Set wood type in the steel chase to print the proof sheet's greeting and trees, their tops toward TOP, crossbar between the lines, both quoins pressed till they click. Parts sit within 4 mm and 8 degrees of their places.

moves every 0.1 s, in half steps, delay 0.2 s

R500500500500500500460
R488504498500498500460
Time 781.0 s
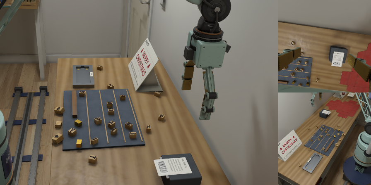C530 R558640478500600500518500402176e454499480

R471512497500494500460
R439524492500486500460
R409534488500478500460
R382544484500472500460
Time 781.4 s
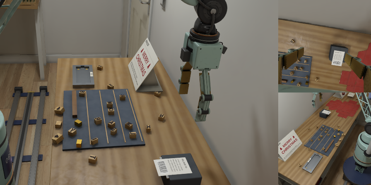C530 R554642478500600500521500402152e453498480

R373548482500470500460
R370550482499470502460
R369550484500472503460
R369548484500472503460
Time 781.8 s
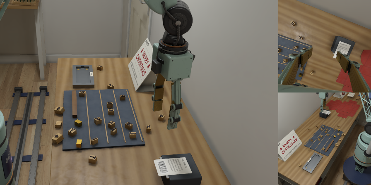C530 R530652474501600500540499408094e441491478

R370548482499470504467
R370550482499470504500
R372552483499470504500
R373550482499470504500
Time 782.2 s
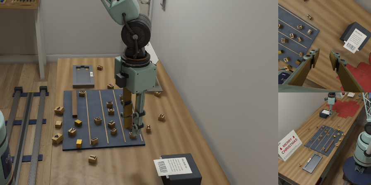C530 R503662471502600500559499419040e430485476

R379546484499472504500
R399538488499478504500
R429528492498484506500
R463514495498492506500
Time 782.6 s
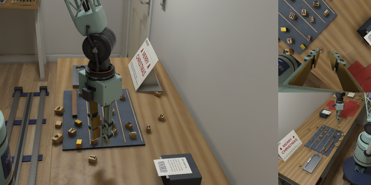C530 R477673467502600501575499433040e424482474

hold
R498500499
R503502500500500503500
hold
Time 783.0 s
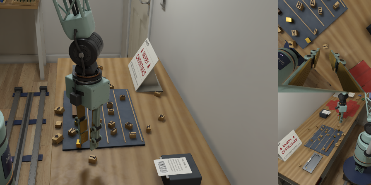C530 R470675466501600500578499437040e423482473

hold
hold
B500500503
B500500511
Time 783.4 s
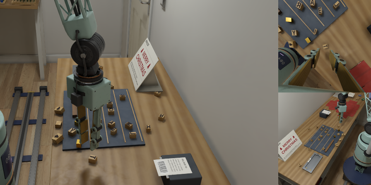C530 R470676466500600500578500438040e424482472

B500500522
B500500533
B500500544
B500500554
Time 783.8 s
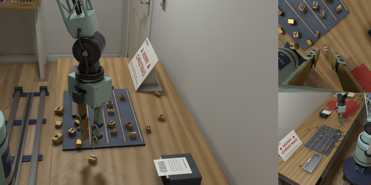C530 R470676471500600500581500441040e424483475

B500500562
B500500569
B500500575
B500500579
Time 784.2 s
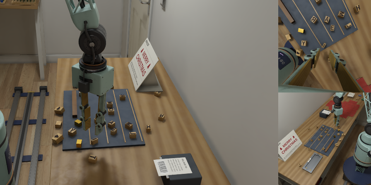C530 R470676489500600499589500454040e424483485

B500500581
B500500583
B500500583
B500500581
